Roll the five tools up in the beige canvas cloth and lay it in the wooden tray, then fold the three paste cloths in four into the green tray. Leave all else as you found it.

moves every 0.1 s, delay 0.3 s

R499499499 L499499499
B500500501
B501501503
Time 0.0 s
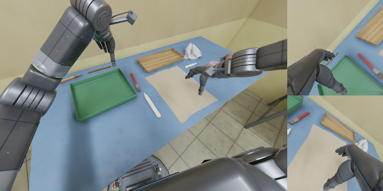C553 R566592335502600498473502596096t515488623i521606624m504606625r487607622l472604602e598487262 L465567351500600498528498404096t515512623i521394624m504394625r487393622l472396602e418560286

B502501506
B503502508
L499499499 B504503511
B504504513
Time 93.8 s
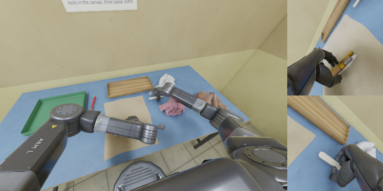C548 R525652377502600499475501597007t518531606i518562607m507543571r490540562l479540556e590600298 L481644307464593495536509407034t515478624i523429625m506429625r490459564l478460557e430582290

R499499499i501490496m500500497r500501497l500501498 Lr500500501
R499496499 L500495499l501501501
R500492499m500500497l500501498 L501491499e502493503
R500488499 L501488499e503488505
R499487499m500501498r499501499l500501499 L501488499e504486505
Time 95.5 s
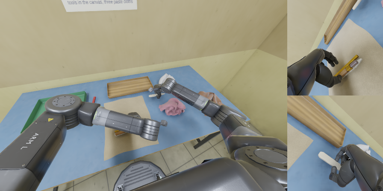C548 R525644377502600499475501597007t518531606i518562608m507545563r490543556l478541551e591597300 L481635308464593496533509406034t515478624i523429625m506429625r490460566l479461560e427573292

L472489508498516495500
L472488508498516495500
L472488508498516495500
L472488509499516495500
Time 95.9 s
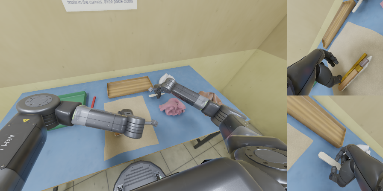C548 R525644377502600499475501597007t518531606i518562608m507545562r490543556l478541551e591597300 L471632312470595500515505401034t515478624i523429625m506429625r490460566l479461560e410566288

L472489509499516495500
L473493510498516496500e462482470
L474497510498516497500
L475500512499517498500
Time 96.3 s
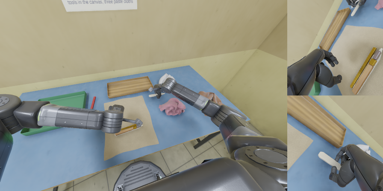C548 R525644377502600499475501597007t518531606i518562608m507545562r490543556l478541551e592597300 L461628316476597504493503400034t515478624i523429625m506429625r490460566l479461560e391559277

L475502512499517499500
L476502514499517499500
L477502514499517499500
L478502514499517499500
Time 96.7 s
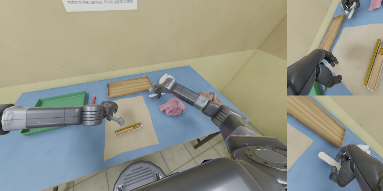C548 R525644377502600499475501597007t518531606i518562608m507545562r490543556l478541551e592597300 L451627321481598507471501404034t515478624i523429625m506429625r490460566l479461560e380554267

L477502514499517499500e494485490
L478502514498517499500
L478501515499516499500
L479501515499516499500e501486500
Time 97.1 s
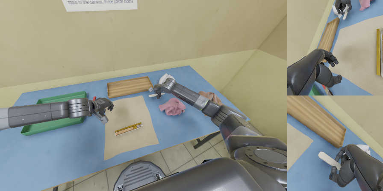C548 R525644377502600499475501597007t518531606i518562608m507545562r490543556l478541551e592597300 L442628327484598509450499414034t515478624i523429625m506429625r490460566l479461560e376550261

L478501514499516499500e501497501
L477501515499516499500e497510497
L477501515499517499500e496524497
L477503514499518499500e497532498
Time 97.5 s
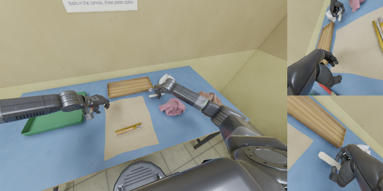C548 R525644377502600499475501597007t518531606i518562608m507545562r490543556l478541551e592597300 L434630333486599510434498425034t515478624i523429625m506429625r490460566l479461560e376545261

L478503513499518499500
L477502513499517499500
L478502513499517500500
L480502512499516500500
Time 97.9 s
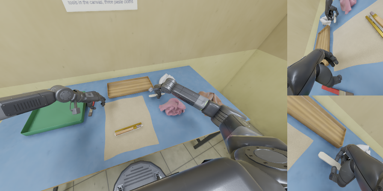C548 R525644377502600499475501597007t518531606i518562608m507545562r490543556l478541551e592597300 L424630340491599511417498444034t515478624i523429625m506429625r490460566l479461560e375554259

L483501510500514500500
L488500507500510499500
L492500504500507500500
L496500502
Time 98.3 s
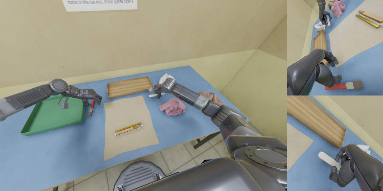C548 R525644377502600499475501597007t518531606i518562608m507545562r490543556l478541551e592597299 L415632345494599511407498463034t515478624i523429625m506429625r490460566l479461560e379561263

L498499501500501500500
L500499499
hold
hold
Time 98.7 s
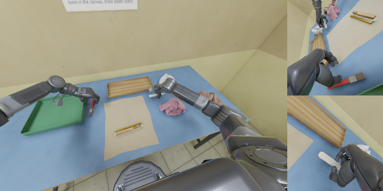C548 R525644377502600499475501597007t518531606i518562608m507545562r490543556l478541551e592597299 L412632347495599511404499471034t515478624i523429625m506429625r490460566l479461560e380563265

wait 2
Lt500503501i500496501m500503498
Lt500513502i498485502m499516488
Lt500524501i496477501m499525471
Lt500528498i495472498m500524461
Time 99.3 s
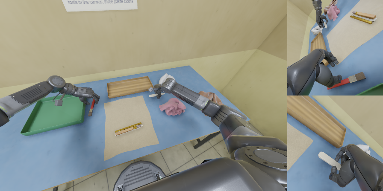C548 R525644377502600499475501597007t518531606i518562608m507545562r490543556l478541551e592597299 L412632347496599511404499471034t515478624i523429625m506429625r490460566l479461560e380563265

Lt500523497i494479497m501512463
Li495489497m501503482
Lm501501492
Lm500500496
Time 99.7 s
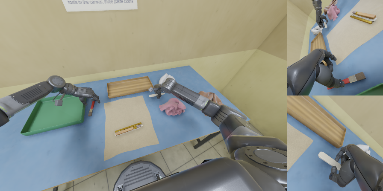C548 R525644377502600499475501597007t518531606i518562608m507545562r490543556l478541551e592597299 L412632347496599511404499471060t515503625i519401626m505456591r490460566l479461560e380563265

Lt500494502i500502501
L498500501500502500500t500488501i500508501m500499497
L495502502500504500500t500485500i500511501
L492504505500506500500t500489499i500512500
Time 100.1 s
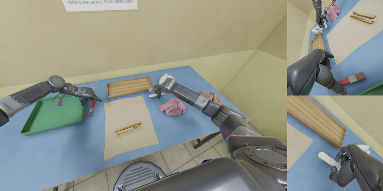C548 R525644377502600499475501597007t518531606i518562608m507545562r490543556l478541551e592597299 L412632347496599511404499471071t515512623i515395624m506457576r490460566l479461560e380563265

L490505506500507501500t500492494i500513491
Rt499508496i502490494 L490505506500507501500t500490488i500513485
L491506505500507500500t501489484i501512484
L492510503500505500500t501490487i501510490
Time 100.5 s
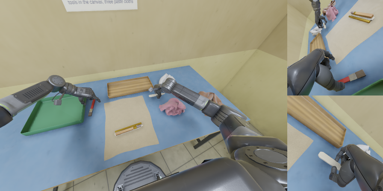C548 R525644377502600499475501597007t518531606i518562608m507545562r490543556l478541551e592597299 L410633349496599511403499477049t515496624i515408625m506456574r490460566l479461560e384565269

L493513502500504500500t501489493i501510496
L494514501t501490497i501509499
L497513499t500496499i500505500
L498510499t500499500i500503500
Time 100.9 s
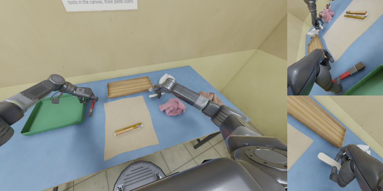C548 R525644377502600499475501597007t517531606i518562608m507545562r490543556l478541551e592597299 L406637351497599511401499485028t516483608i516425608m506456574r490460566l479461560e389568273

L499507499
L499503499t500499500i500501500
Lt500500499i500501500
Lt500496498i501505498m500500498r500500499l500499498
